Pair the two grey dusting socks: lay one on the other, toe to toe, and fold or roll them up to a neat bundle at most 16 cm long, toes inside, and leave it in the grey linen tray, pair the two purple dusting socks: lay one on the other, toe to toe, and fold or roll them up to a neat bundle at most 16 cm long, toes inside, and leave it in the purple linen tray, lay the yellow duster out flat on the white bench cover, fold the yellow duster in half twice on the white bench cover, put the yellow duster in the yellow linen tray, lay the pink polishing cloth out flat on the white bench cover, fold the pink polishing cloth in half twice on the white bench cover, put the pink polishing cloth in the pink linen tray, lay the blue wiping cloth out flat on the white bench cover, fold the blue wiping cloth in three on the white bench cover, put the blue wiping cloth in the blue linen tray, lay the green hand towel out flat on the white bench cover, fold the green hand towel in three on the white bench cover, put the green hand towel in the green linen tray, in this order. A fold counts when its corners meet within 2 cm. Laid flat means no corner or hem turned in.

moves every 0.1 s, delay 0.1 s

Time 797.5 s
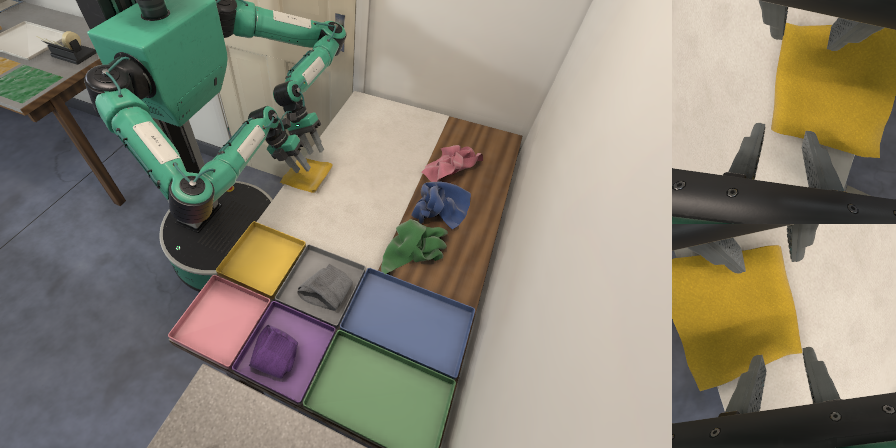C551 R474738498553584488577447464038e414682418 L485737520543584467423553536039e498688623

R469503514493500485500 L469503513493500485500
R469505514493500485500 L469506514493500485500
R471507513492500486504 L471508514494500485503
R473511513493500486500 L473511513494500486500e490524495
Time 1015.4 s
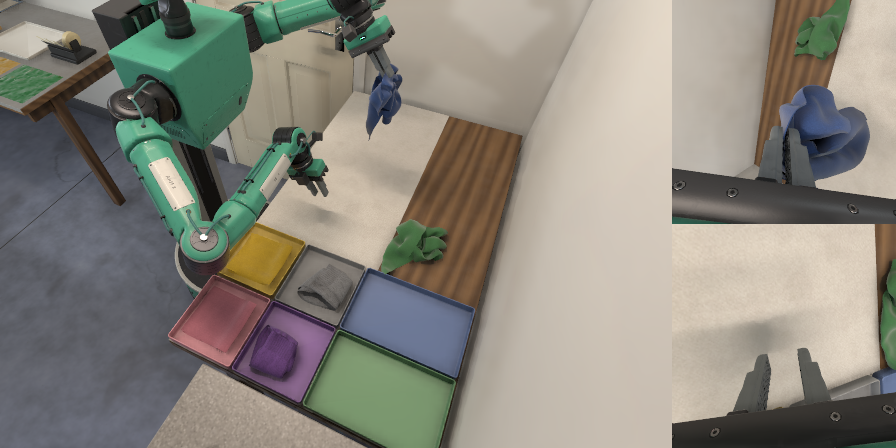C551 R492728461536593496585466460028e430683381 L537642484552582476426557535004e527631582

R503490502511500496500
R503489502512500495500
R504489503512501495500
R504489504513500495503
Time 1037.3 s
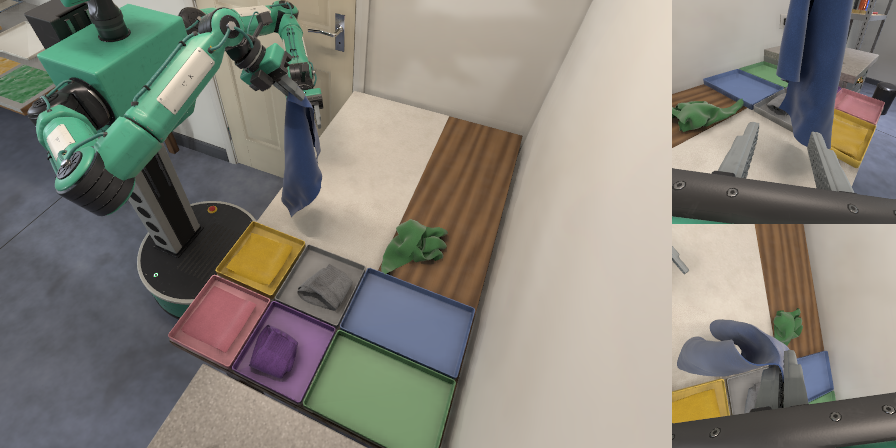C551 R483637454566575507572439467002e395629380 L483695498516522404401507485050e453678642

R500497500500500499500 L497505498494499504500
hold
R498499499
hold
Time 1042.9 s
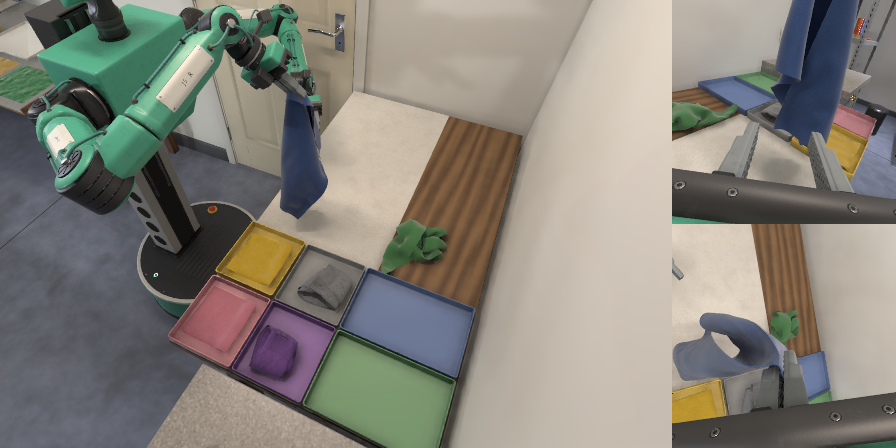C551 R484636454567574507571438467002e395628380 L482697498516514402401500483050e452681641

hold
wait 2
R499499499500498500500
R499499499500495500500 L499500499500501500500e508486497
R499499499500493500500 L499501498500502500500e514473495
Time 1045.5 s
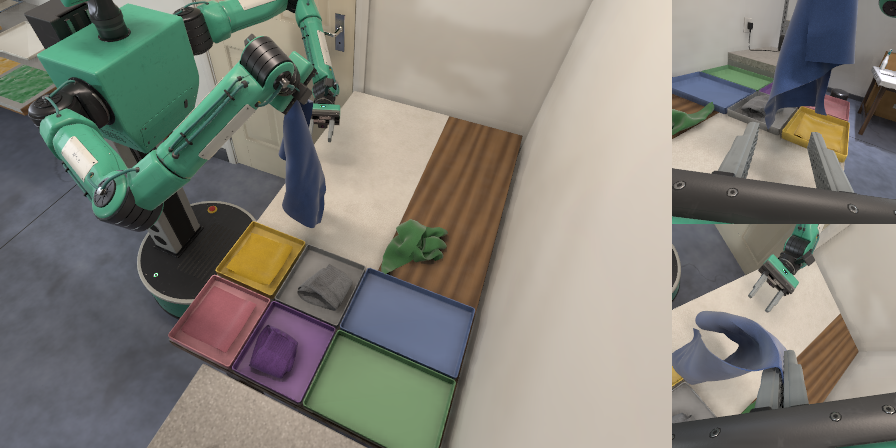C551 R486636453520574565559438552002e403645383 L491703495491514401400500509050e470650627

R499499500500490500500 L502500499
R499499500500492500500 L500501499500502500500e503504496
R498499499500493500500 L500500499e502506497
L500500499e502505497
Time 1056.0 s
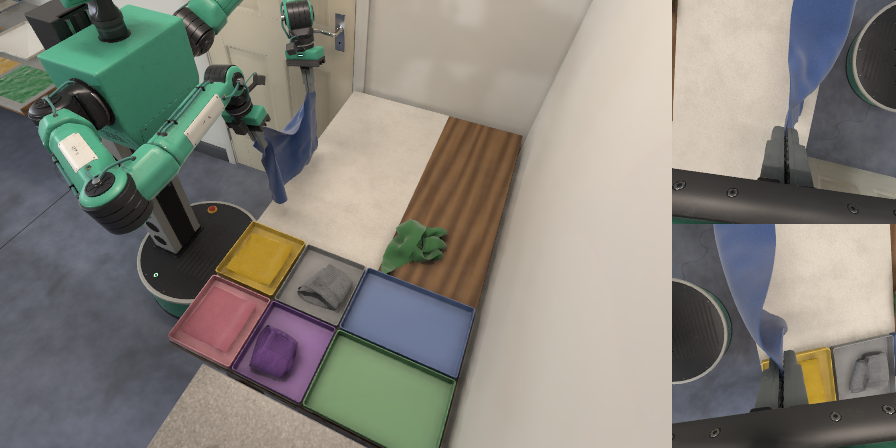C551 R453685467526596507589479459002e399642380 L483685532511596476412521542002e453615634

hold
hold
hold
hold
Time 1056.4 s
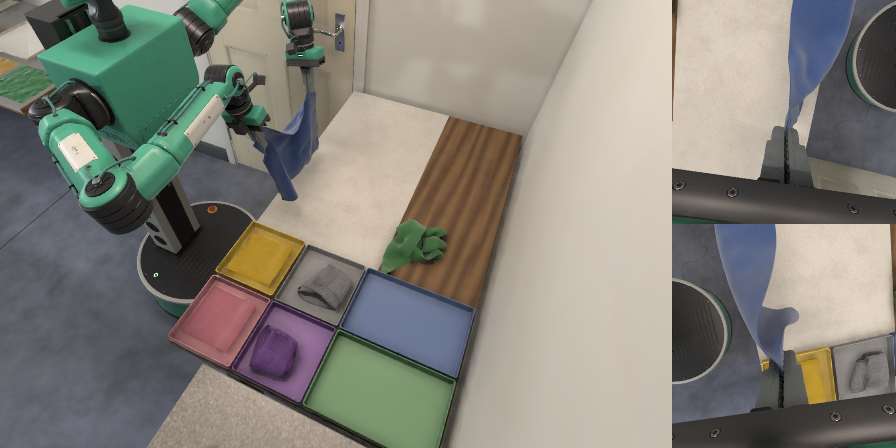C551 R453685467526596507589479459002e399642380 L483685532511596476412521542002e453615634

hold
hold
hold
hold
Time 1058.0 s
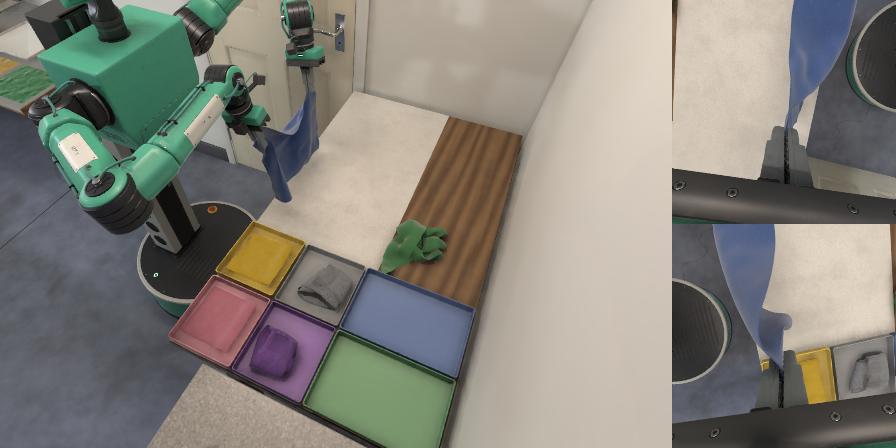C551 R453685467526596507589479459002e399642380 L483685532511596476412521542002e453615634

hold
hold
hold
hold
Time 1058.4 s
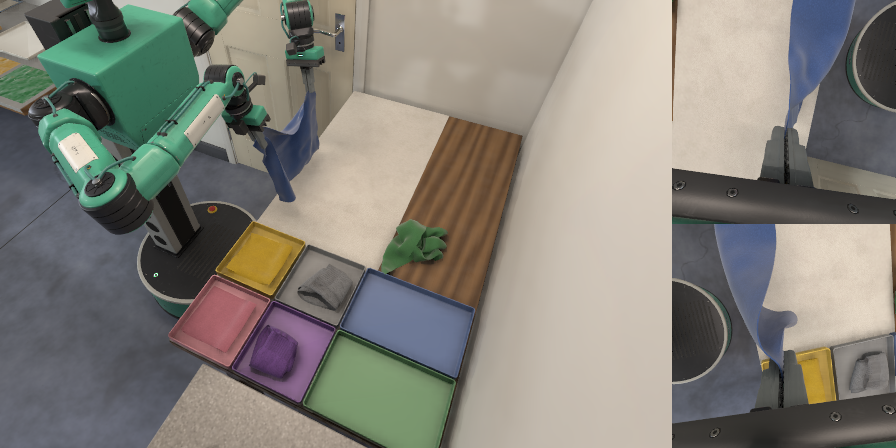C551 R453685467526596507589479459002e399642380 L483685532511596476412521542002e453615634

hold
hold
hold
hold
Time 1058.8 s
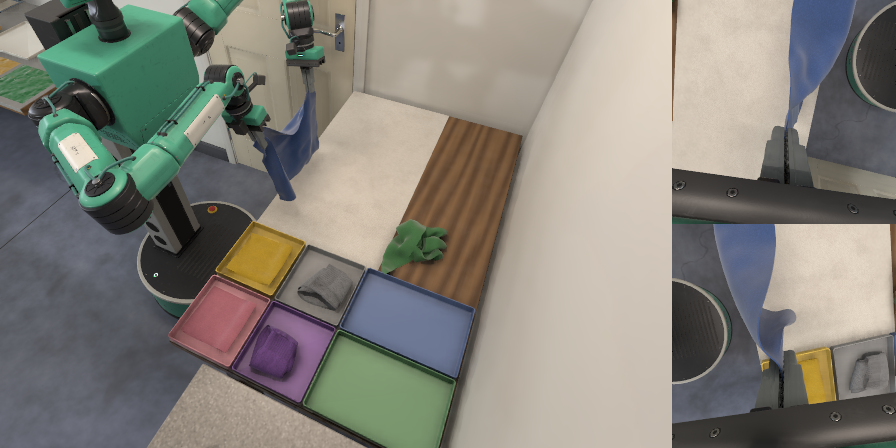C551 R453685467526596507589479459002e399642380 L483685532511596476412521542002e453615634

hold
hold
hold
hold
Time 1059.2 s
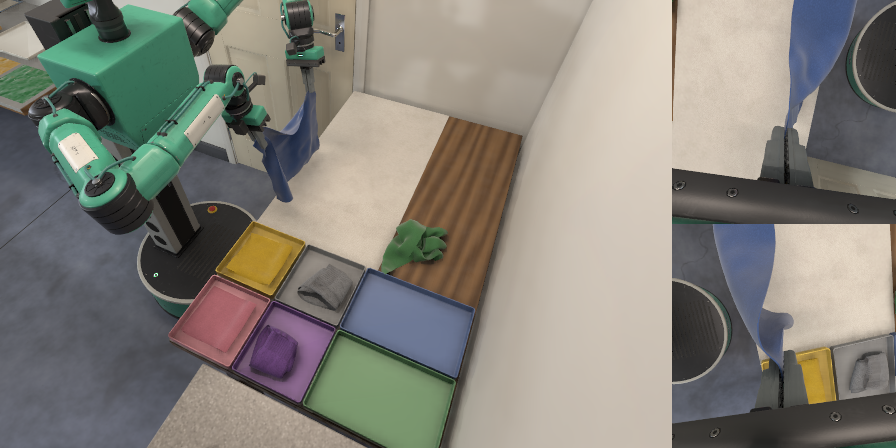C551 R453685467526596507589479459002e399642380 L483685532511596476412521542002e453615634

hold
hold
hold
hold
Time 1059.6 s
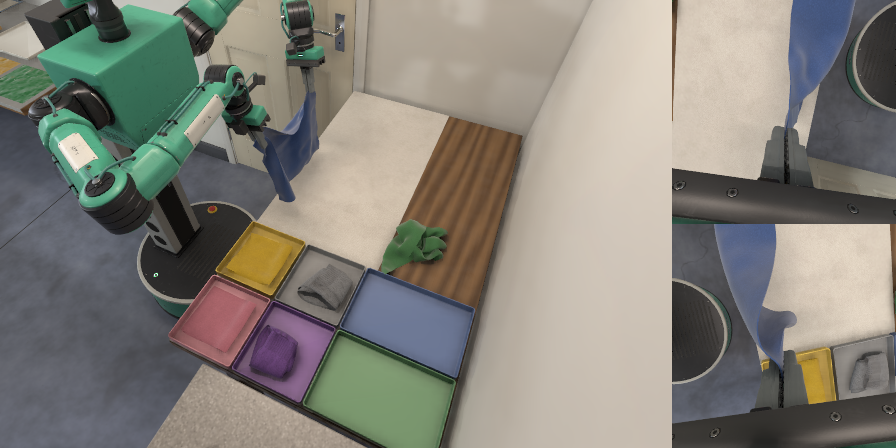C551 R453685467526596507589479459002e399642380 L483685532511596476412521542002e453615634

hold
hold
hold
hold
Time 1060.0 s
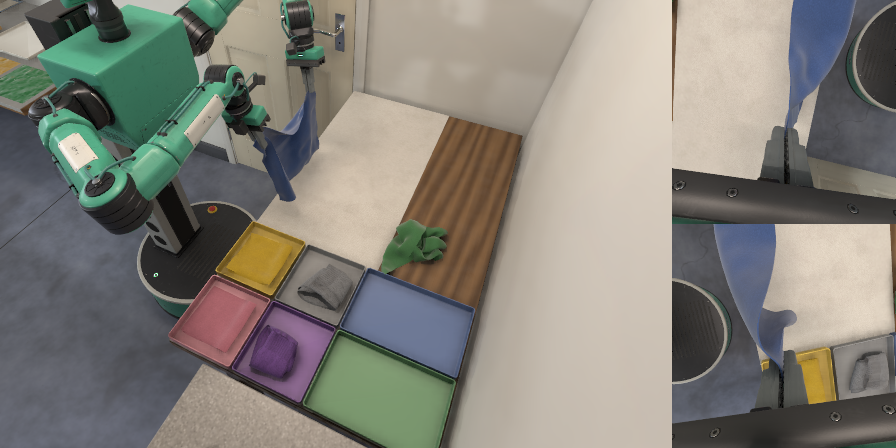C551 R453685467526596507589479459002e399642380 L483685532511596476412521542002e453615634

hold
hold
R496500500 L496499501
R494500500500500501500 L494500503501500500500e502505502
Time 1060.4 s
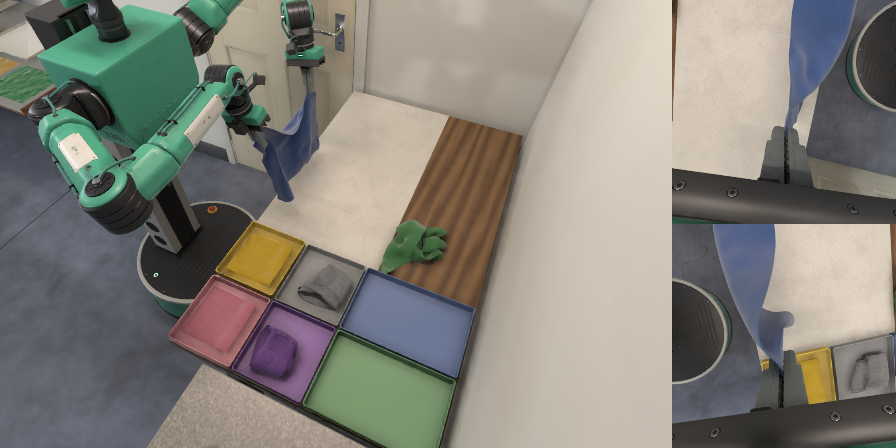C551 R453685467526596507589479459002e399642380 L483685532511596476412521542002e453615634

R490500501499501502500 L492501506502500501500e503508503
R487501502498501503500 L490502507503499501500e503509503
R485502504498500503500 L489502508504499500500e502511504
R484502504498500503500 L488501509504500500500e502513505
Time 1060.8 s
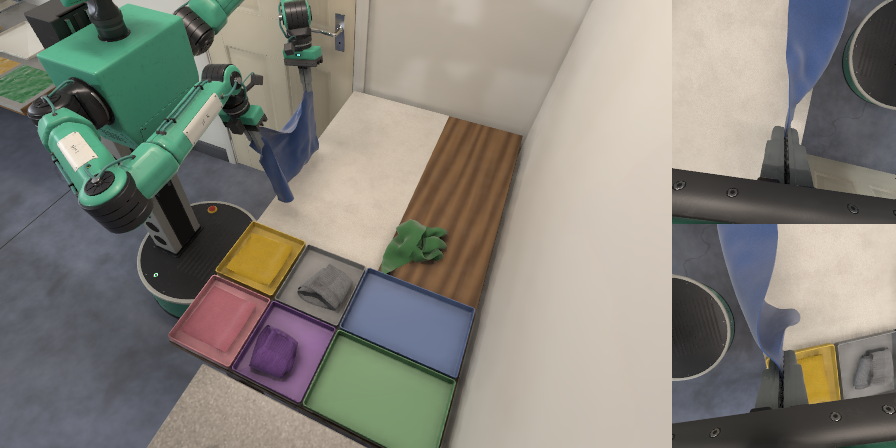C551 R449685468524597505589481458002e399641380 L481686534510597478411519542002e453618635

R484501503498501503500 L487501510504500501500e502514505
R484501503498501504500 L487501510504499501500e502514505
R484502502498501504500 L488502509504499501500e502512504
R486502502499501503500 L490501508503500500500e501509503
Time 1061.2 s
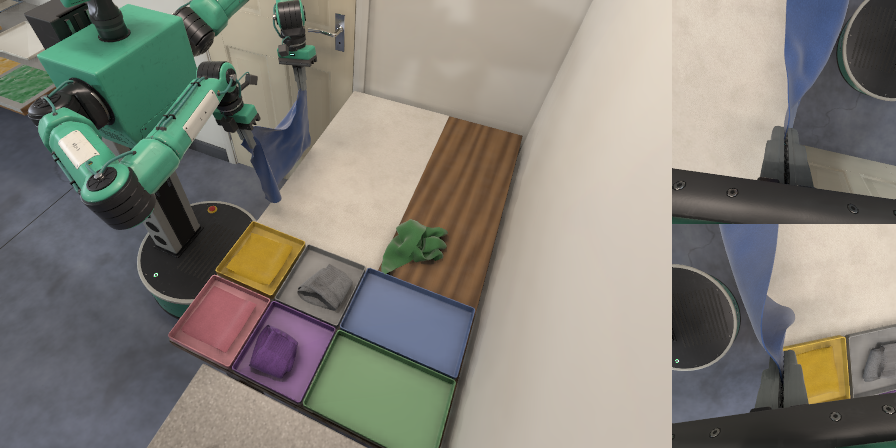C551 R443687470518598502589484458002e400640382 L475687539510598484411516542002e454625639

R489501501499500502500 L491501506503500500500e501507502
R492501501 L492500504e502505501
R495500501500500501500 Le502502499
L498499500
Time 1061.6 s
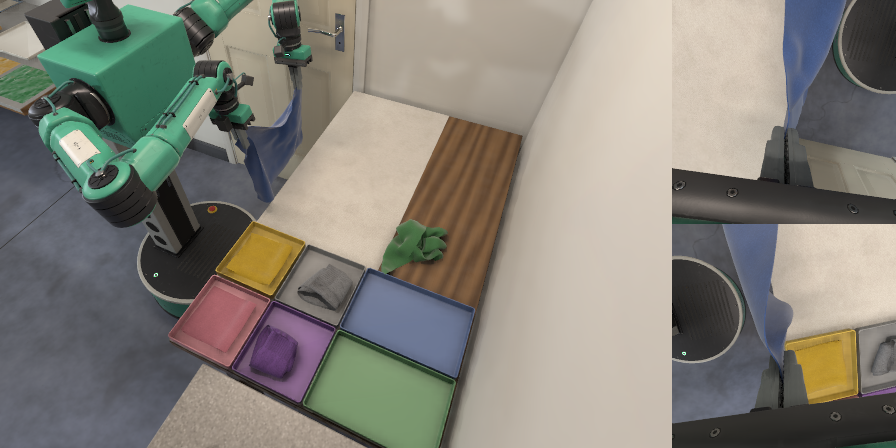C551 R439687470516599500590486458002e401640382 L473688541510599488410514542002e454627640

hold
hold
hold
hold
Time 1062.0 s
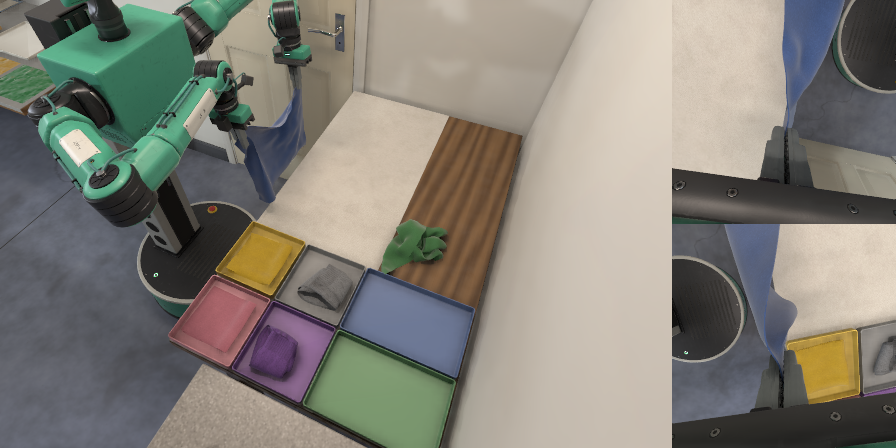C551 R439687470515599501590486458002e401640382 L473688541510599488410514542002e454627640

hold
hold
hold
hold
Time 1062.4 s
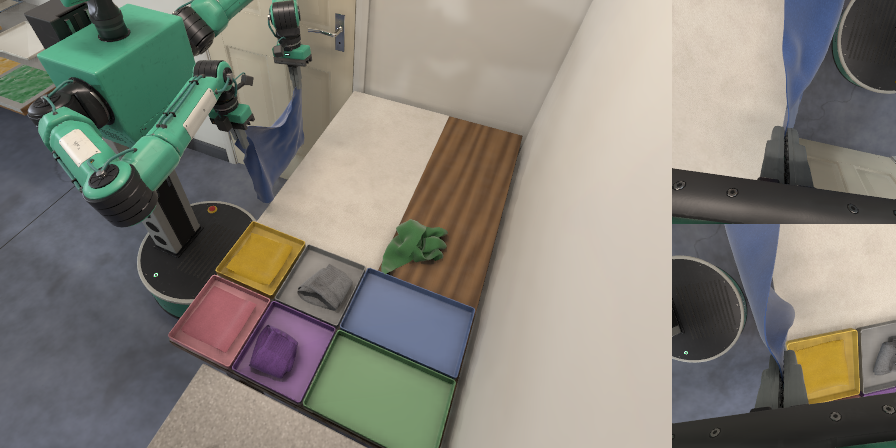C551 R439687470516599501590486458002e401640382 L473688541510599488410514542002e454628640

hold
hold
hold
hold
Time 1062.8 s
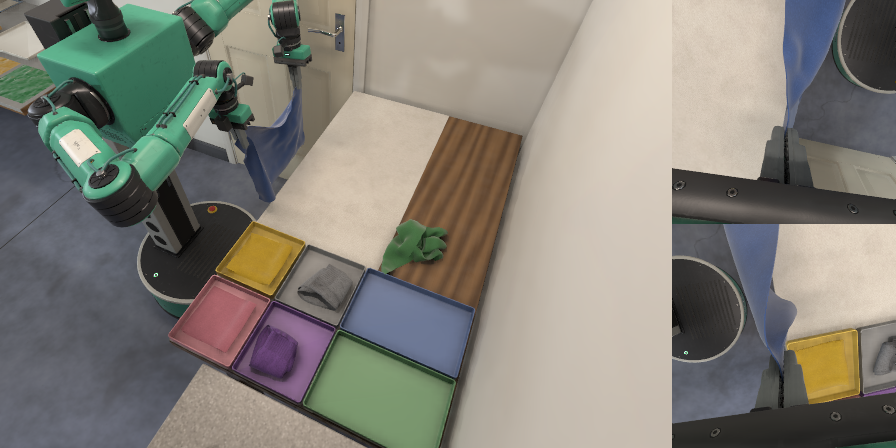C551 R439687470516599501590486458002e401640382 L473688541510599488410514542002e454628640

hold
hold
hold
hold
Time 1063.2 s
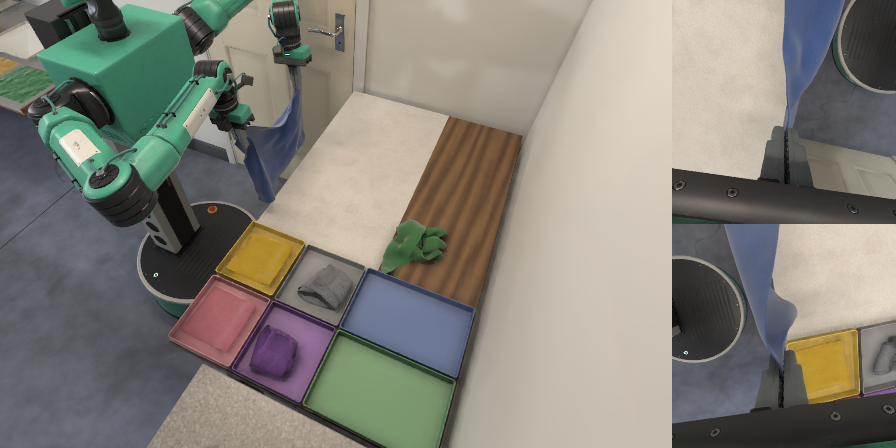C551 R439687470516599501590486458002e401640382 L473688541510599488410514542002e454628640

hold
hold
hold
R498500499499498500500 L498500501501500500500
R497501499498496501500 L498501503502500500500e503504499
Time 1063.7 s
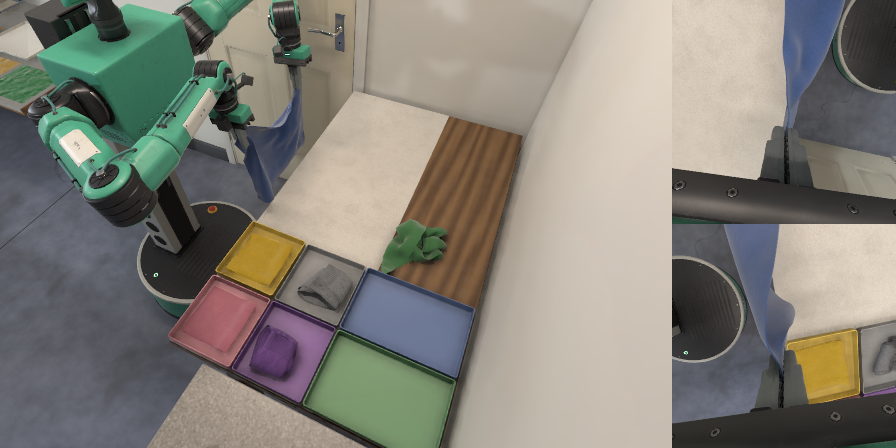C551 R439687470516599501590486458002e401640382 L473688541510599488410514542002e454627640

R496503499498494502500 L498503504503500500500e504507499
R495505499497492503500 L498504506503500500500e503507499
R495506499497491503500 L499505506503500500500e502504499
R495505499497491503500 L499505507504499500500
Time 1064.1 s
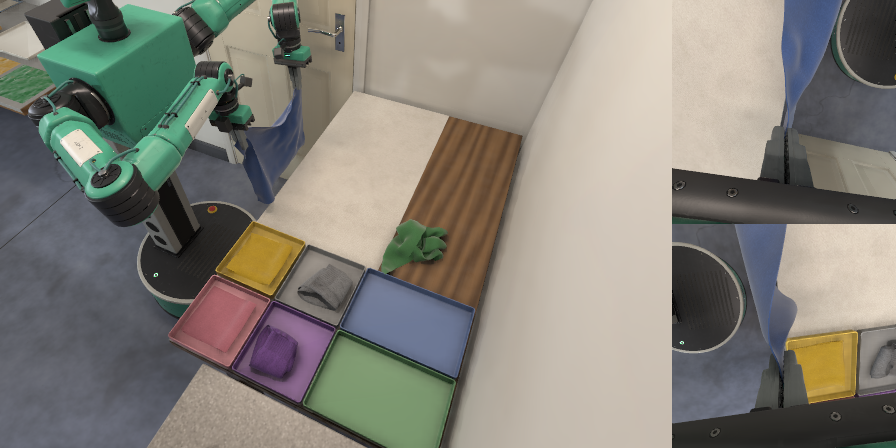C551 R438689470513599498593487466002e402640383 L472689543509599491410512543002e454630640

R495504499498493502500 L498504505
R496502498498495502500 L498502503502500500500
R497500499499497501500 L498501502
L499500501501500500500
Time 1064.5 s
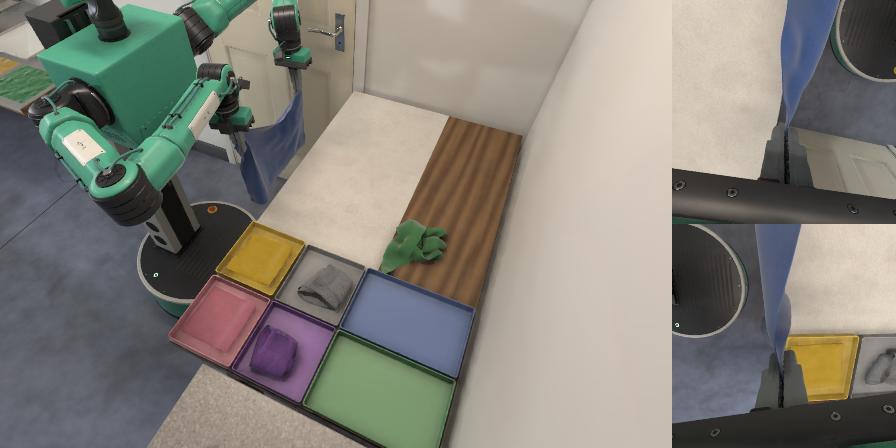C551 R437691470510599496597490477002e403641384 L472691545509599495410511542002e454631640

hold
hold
hold
hold
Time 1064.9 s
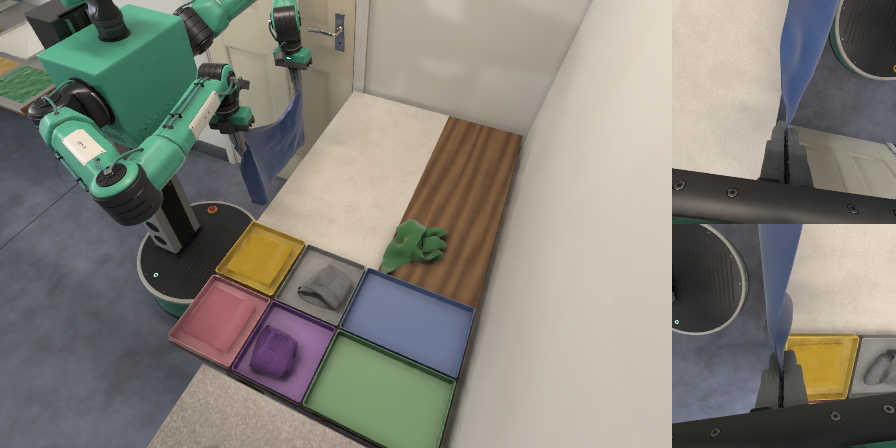C551 R436691470510599496597490478002e403641384 L472691546509599496410510542002e455631640

hold
hold
hold
hold
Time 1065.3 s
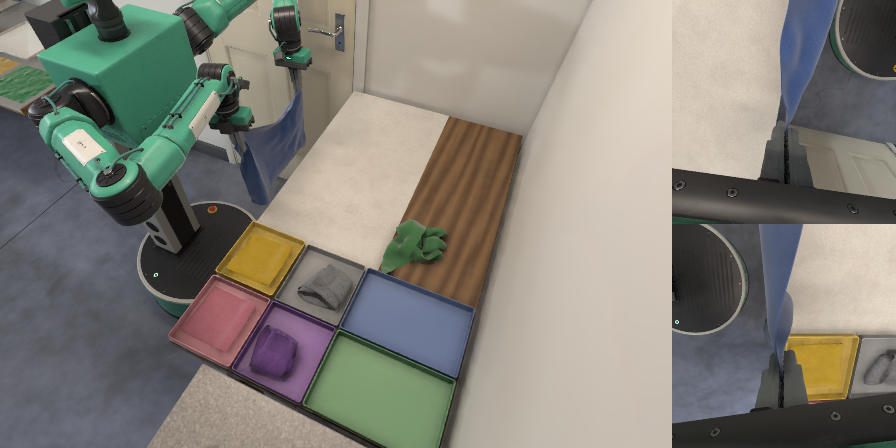C551 R436691470510599496597490477002e403641384 L472691546509599496410510542002e455631640

hold
hold
hold
hold
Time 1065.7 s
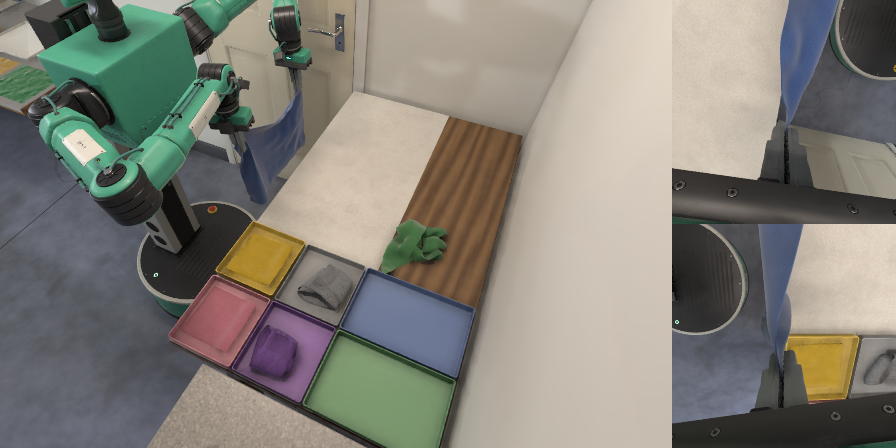C551 R436691470510599496597490477002e403641384 L472691546509599496410510542002e455631640

hold
hold
hold
hold
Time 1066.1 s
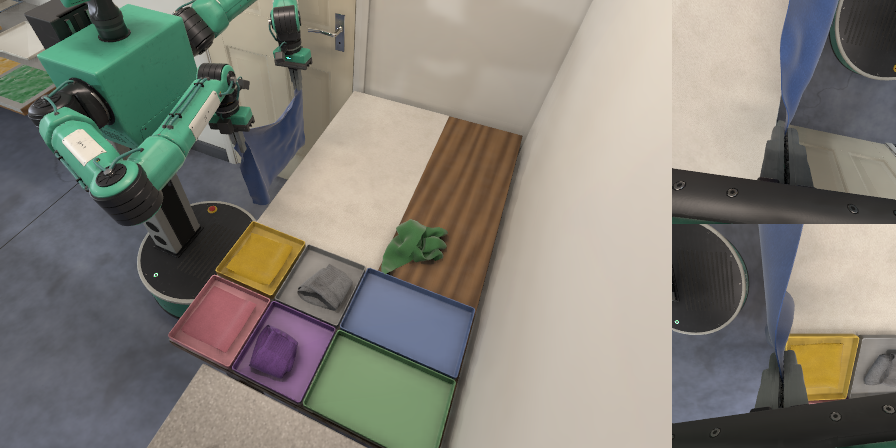C551 R436691470510599496597490477002e403641384 L472691546509599496410510542002e455631640

hold
hold
hold
hold
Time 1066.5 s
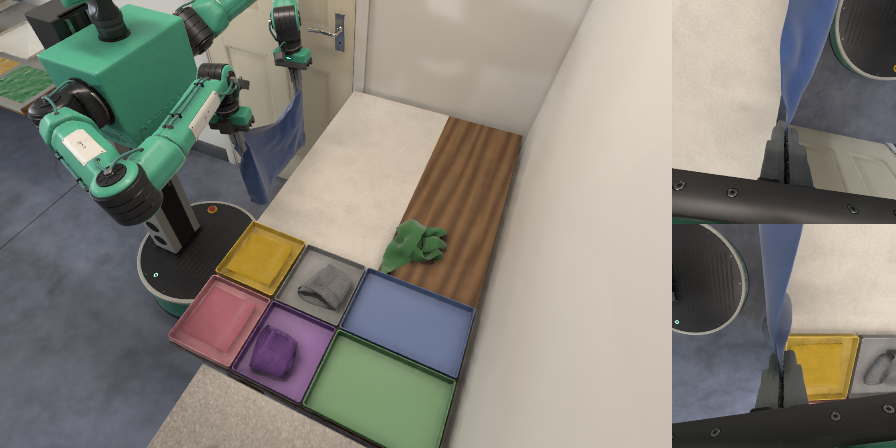C551 R436691470510599496597490477002e403641384 L472691546509599496410510542002e455631640

hold
hold
hold
hold
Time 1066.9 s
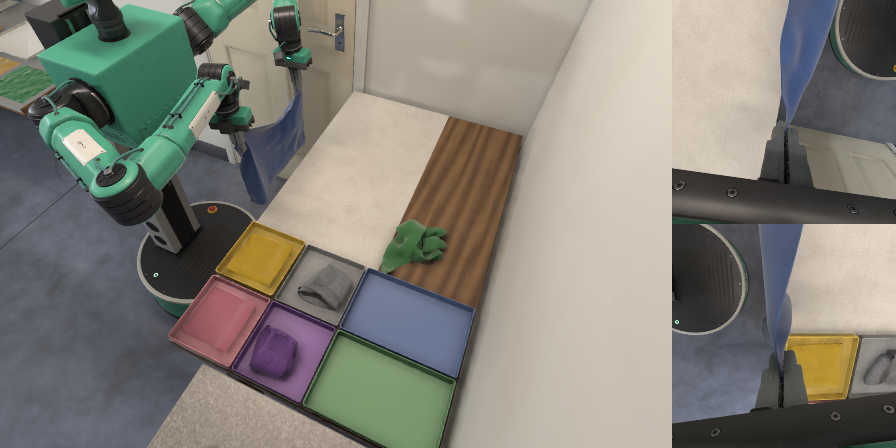C551 R436691470510599496597490477002e403641384 L472691546509599496410510542002e455631640

hold
hold
hold
R499503499500499500500 L498502500
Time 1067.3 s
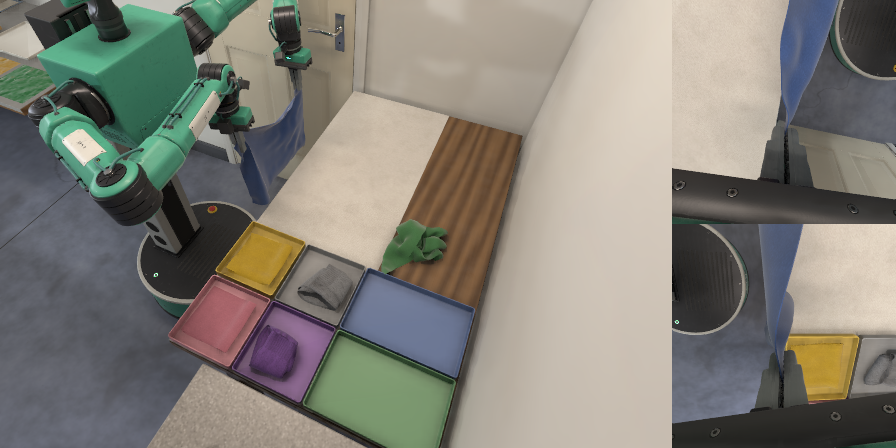C551 R436691470510599496597490477002e403641384 L472691546509599496410510542002e455631640

R499507499 L497506501
R497512499499498500500 L497511502e502509501
R496515500499497500500 L498514502e503513501
R496518500500496500500 L498517502e503512501
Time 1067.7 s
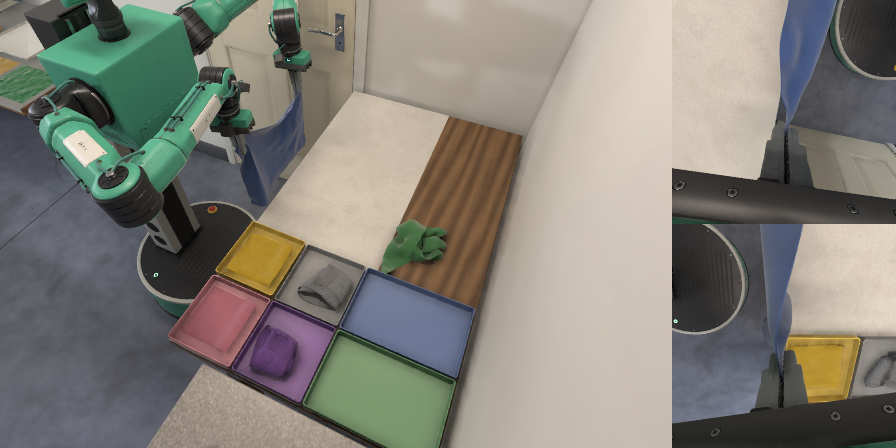C551 R436695470510599495597490480002e403643384 L472695546509599496410510542002e455634641

R496519500500496500500 L498518502
R496518499500496500500 L497517502
R497517499500496500500 L497516502
R497513499500497500500 L497513502
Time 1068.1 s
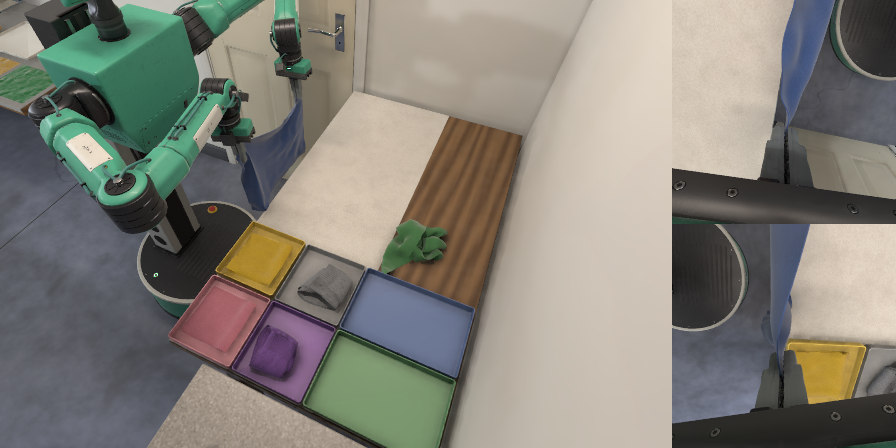C551 R435703470509599496598490485002e403648383 L472703547509599496410510542002e455637641

R497509500500498500500 L497509501
L498504501
R499501500
hold
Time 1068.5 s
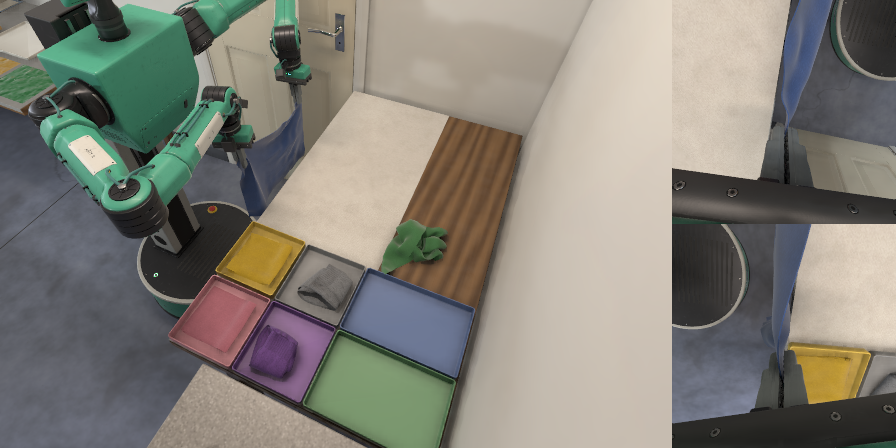C551 R435706470509599496599490488002e403650383 L471706548509599495410510542002e455639642

hold
hold
hold
hold
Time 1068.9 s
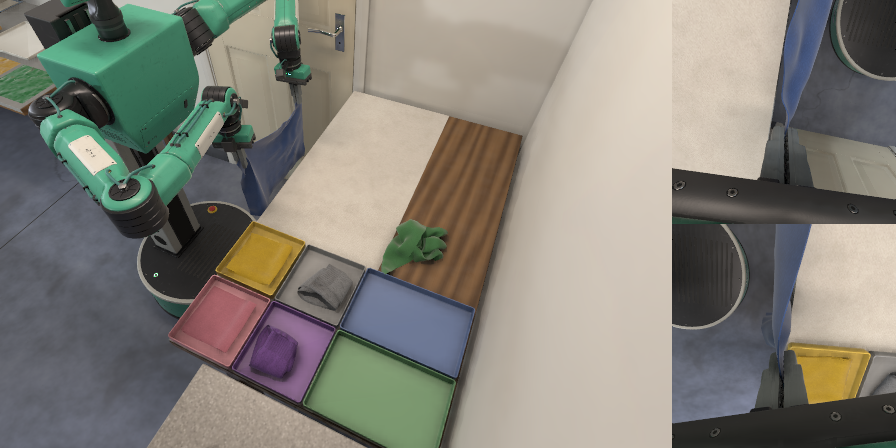C551 R435706470509599496599490488002e403650383 L471706548509599496410510542002e455639642

hold
hold
hold
hold
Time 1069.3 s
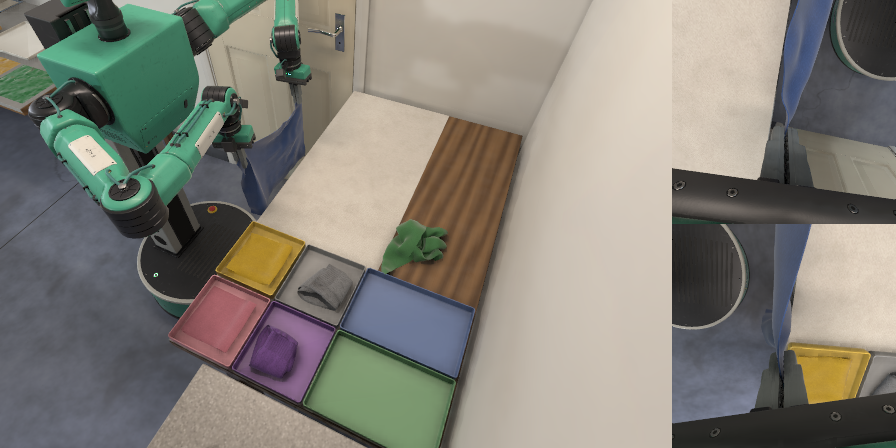C551 R435706470509599496599490488002e403650383 L471706548509599496410510542002e455639642

hold
hold
hold
hold
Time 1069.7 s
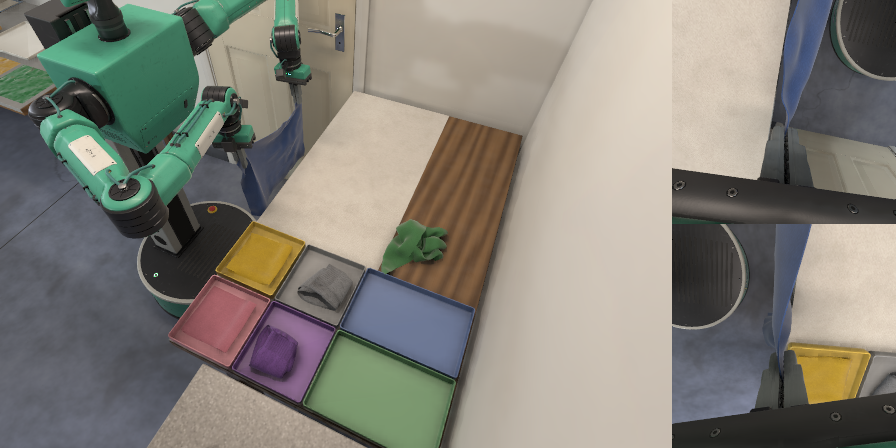C551 R435706470509599496599490488002e403650383 L471706548509599496410510542002e455639642

hold
hold
hold
hold
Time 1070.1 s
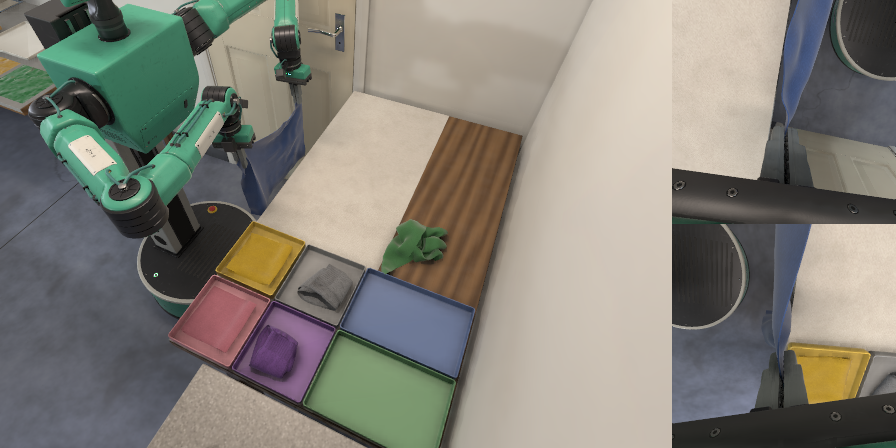C551 R435706470509599496599490488002e403650383 L471706548509599496410510542002e455639642

R498499499497501500500
R497499499494503501500
R497499498491505502500
R497499498489506502500
R497498497487507502500e517484521
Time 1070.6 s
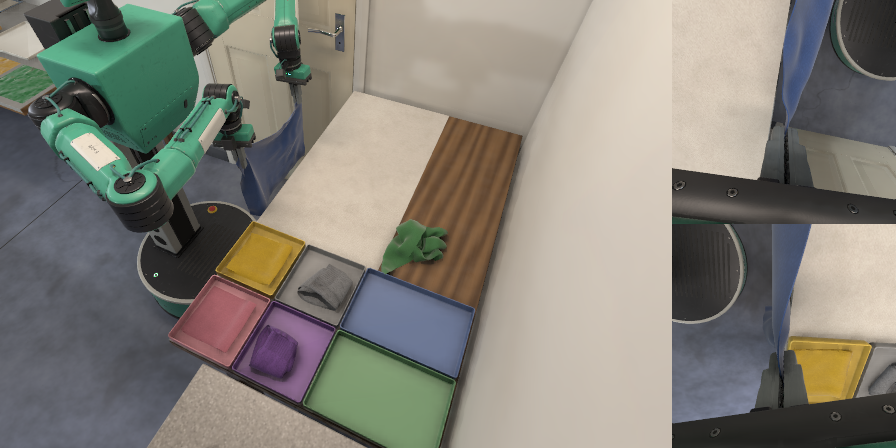C551 R434706469508599488598490484002e406648386 L471706548509599496410510542002e455639642

R497497497486507503500e517475524
R497497497486507503500e516469526
R498498498488507503500e513469526 Le502502499
R498498498490506502500e509474522
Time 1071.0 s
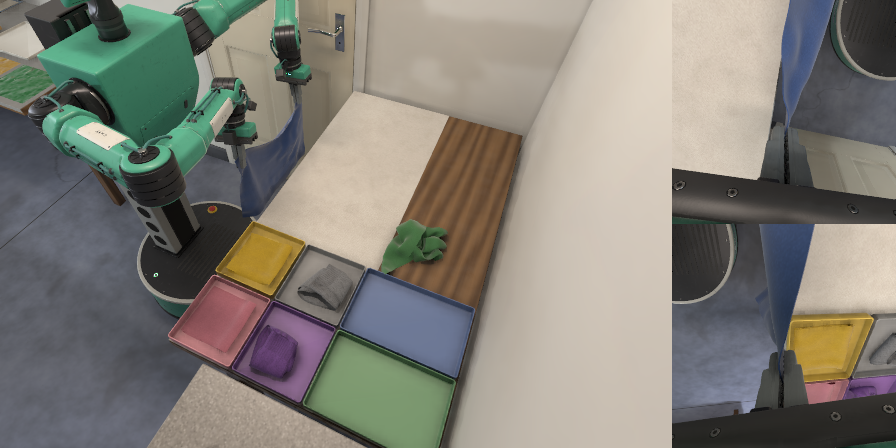C551 R434706468501594466596490475002e415635399 L471706548509599496410510542002e455639642

R498499498493504501500e506482517
R498498498496502501500e503490509
hold
R498500499500501500500
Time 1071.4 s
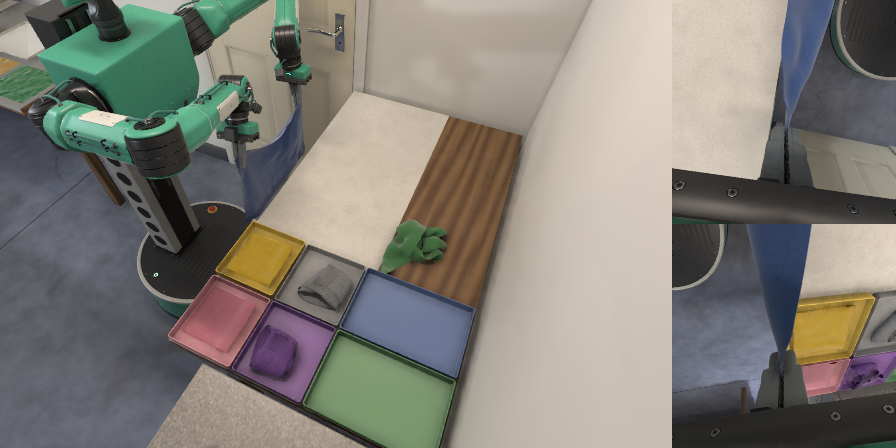C551 R434705468497591458595490471002e416630403 L471706548509599496410510542002e455640642

hold
hold
R499499500
hold
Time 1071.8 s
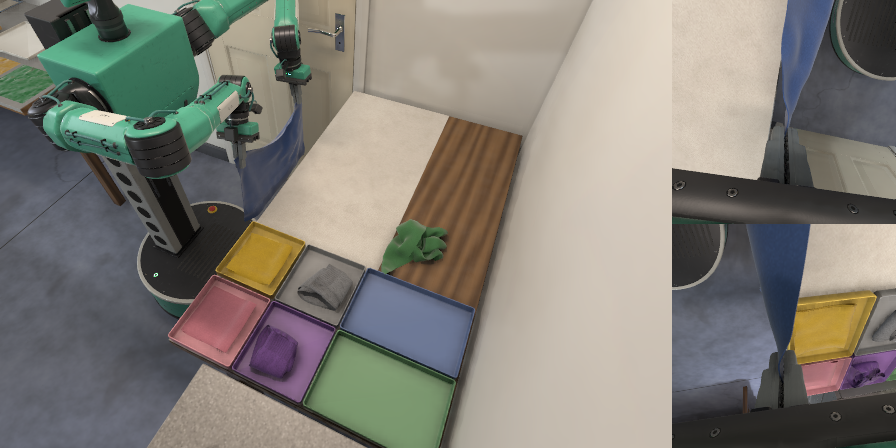C551 R433705468497591458595490471002e416630403 L471706548509599496410510542002e455640642

hold
hold
hold
hold
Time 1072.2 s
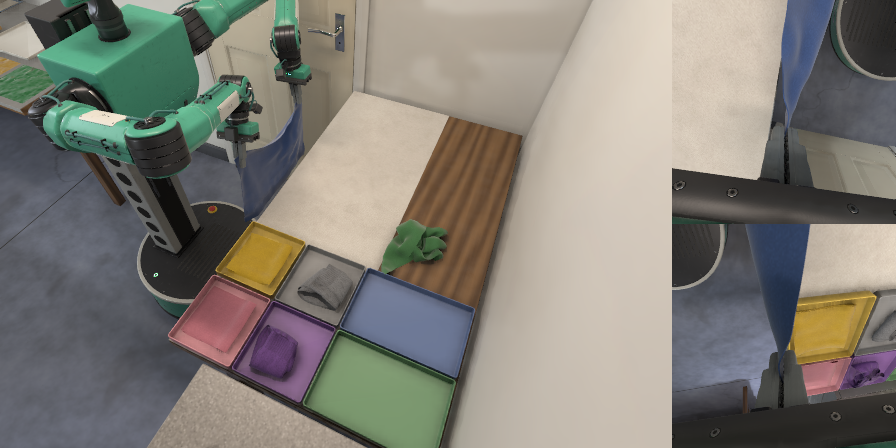C551 R433705468497591458595490471002e416630403 L471706548509599496410510542002e455640642

hold
R499502501500501500500 L499500501
R498506502501503500500 L500501502
R499509503501504500500 L500502503501500501500
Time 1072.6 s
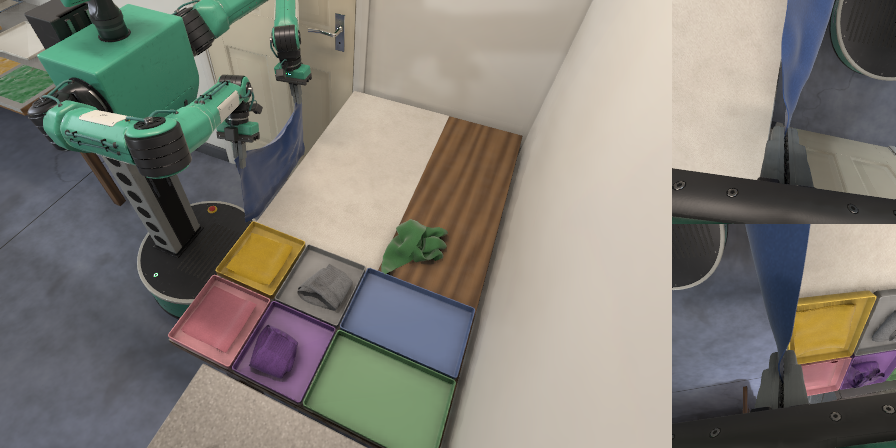C551 R434706468497591458595490470002e417631404 L471706548509599496410510542002e455640642

R499509502502504501500 L500503503
R500510503502504501500 L501503503
R501511503502504500500 L503504503500500501500
R503511502502505500500 L505504502
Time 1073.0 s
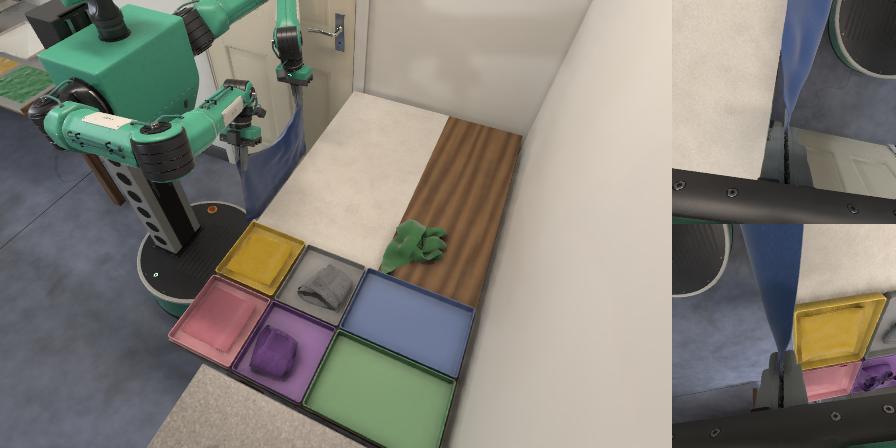C551 R434710469493592461593491465002e417633404 L472708550508600496410509542002e454641643

R505512501502505501500 L507505501501500501500
R508513499502504502500 L511507499502500502500
R512513498503502502500 L514509496502500503500e512502490
R517513496504501503500 L519511495502500504500
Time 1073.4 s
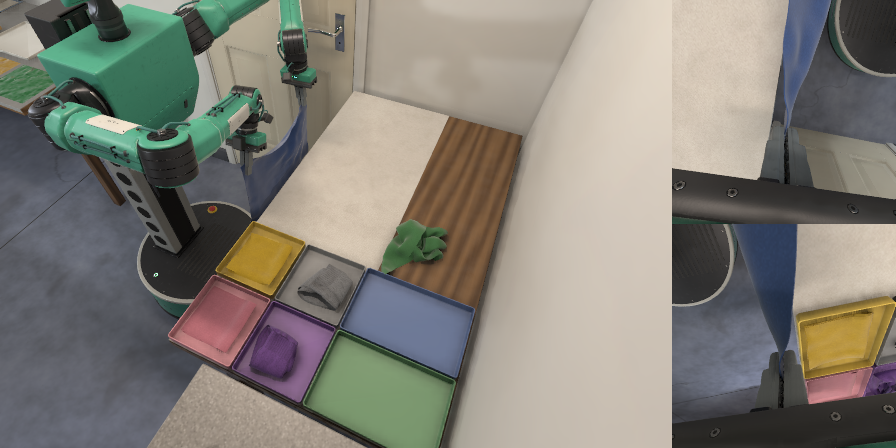C551 R436715470490592463591494459002e419638404 L476711550506600497410506542002e456641642

R520513494504500503500 L522512494502500504500
R524513492503500503500 L526513492502500504500
R527513490503500503500 L528514490502500504500
R528514488504500504500 L530515488502500504500
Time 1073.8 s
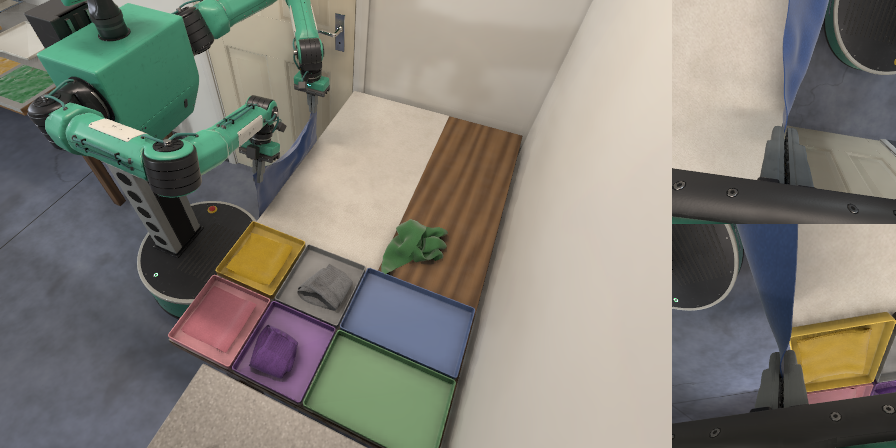C551 R445721468485594468591500458002e419643403 L485716548499600500409499542002e462641635

R528515487504500504500 L531515487502500505500e522497469
R527515487504500503500e502512502 L532515486503500505500e523497466
R527515487504500503500e504511505 L533516485503500505500e523501464
R528514487504500503500 L532517485503500505500e522504464
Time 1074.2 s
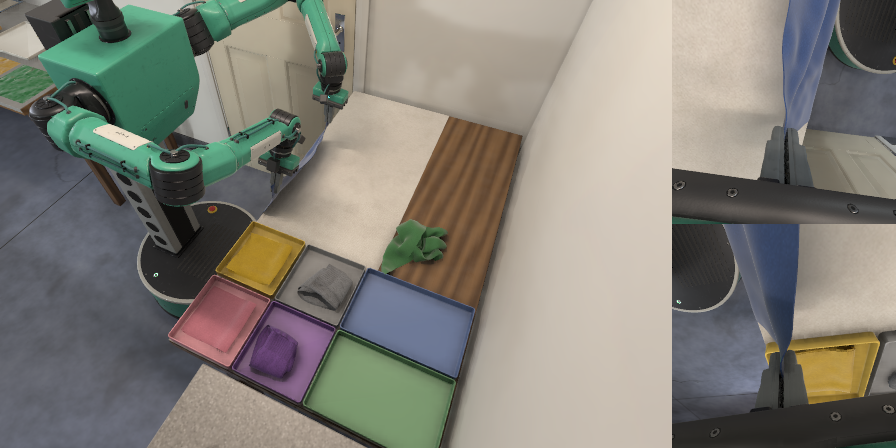C551 R457728463479594473590508458002e419650403 L499723543492600504410491542002e471640623

R529516486504500504500 L531517486502500505500e520508465
R530515485504500503500 L531516486502500505500e519509463
R529516486504501503500 L531516485502500505500
R528515487504501503500 L530517485503500505500
